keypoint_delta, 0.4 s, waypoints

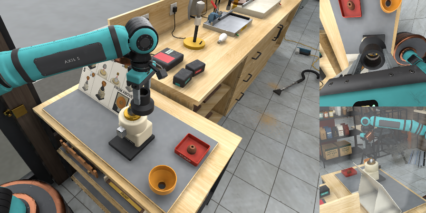R -42 483 563, 0 100 0, -46 0 -89, 57. Camera 807, 3 69 73, 100 -4 0

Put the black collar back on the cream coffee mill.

R458511540469499499531499501
